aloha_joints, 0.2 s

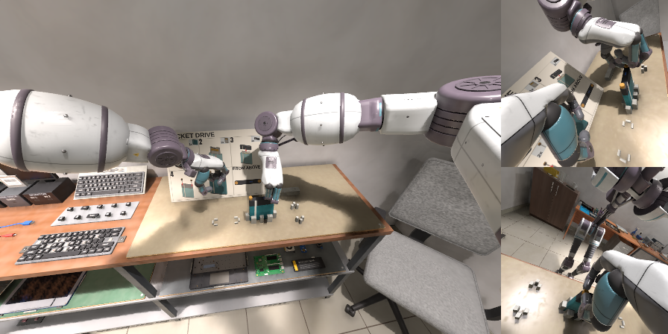R joints 125 47 -113 101 129 -88 -112, 587 -207 132, 0 -2 -100, -93 35 -1, 0, tips 23 44 133, 28 71 135, 9 55 80. L joints 137 34 -126 112 -99 28 -149, 676 -10 145, 0 0 -100, -60 80 0, 13, tips 24 -34 133, 26 -82 135, 9 -54 93. Torso joints 473. Camera 204 -22 588, 77 -21 -61, -26 -97 0
[2.394, 0.591, -2.197, 1.953, -1.732, 0.497, -2.600, 0.11, 0.024, -0.034, 0.133, 0.026, -0.082, 0.135, 0.009, -0.054, 0.093, 2.177, 0.816, -1.964, 1.760, 2.254, -1.536, -1.963, 0.00, 0.023, 0.044, 0.133, 0.028, 0.071, 0.135, 0.009, 0.055, 0.080, 0.473]

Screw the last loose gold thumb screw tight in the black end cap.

[2.394, 0.591, -2.197, 1.954, -1.730, 0.498, -2.601, 0.11, 0.024, -0.034, 0.133, 0.026, -0.082, 0.135, 0.009, -0.054, 0.093, 2.194, 0.937, -1.982, 1.818, 2.302, -1.268, -1.613, 0.00, 0.025, 0.052, 0.130, 0.029, 0.063, 0.131, 0.009, 0.055, 0.079, 0.473]
